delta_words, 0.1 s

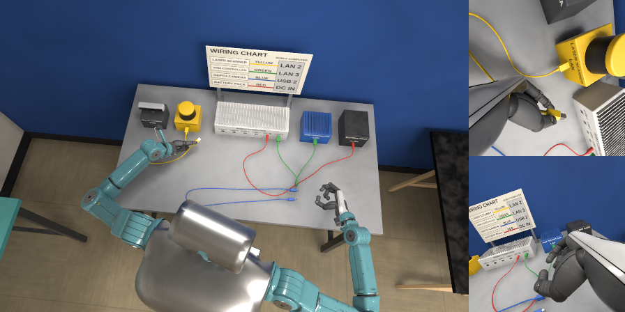R 332 1253 388, -74 50 44, 49 -4 87, 8, tips 18 30 106, 18 64 108, 7 43 74. L -172 1339 644, 92 19 33, 26 -95 -16, 0, tips 12 -36 124, 20 -58 126, 6 -45 63. Base. Camera 1434, 1 92 40, 100 -1 0

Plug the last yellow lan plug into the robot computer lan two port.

R open 1t500500500i500500500m500500500 L right 12 down 4 away 20 tipnear 5 ccw 12 tipright 7 close 1t506480492i500520492m500500500
